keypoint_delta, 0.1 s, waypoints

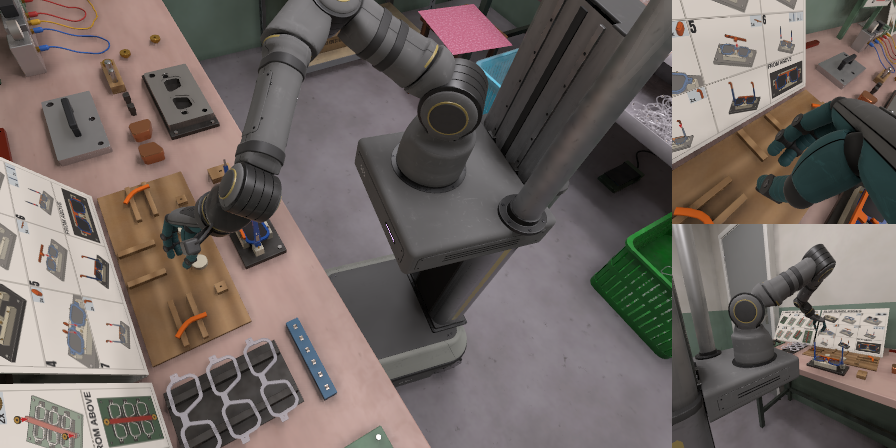R -193 620 354, -20 93 -31, -73 7 68, 18, tips 13 24 104, 20 55 106, 5 55 105. Base. Camera 1580, 7 82 57, 100 -9 0

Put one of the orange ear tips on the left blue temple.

R487541432517518559531512560t500500500i500500500m500500500 B500500500
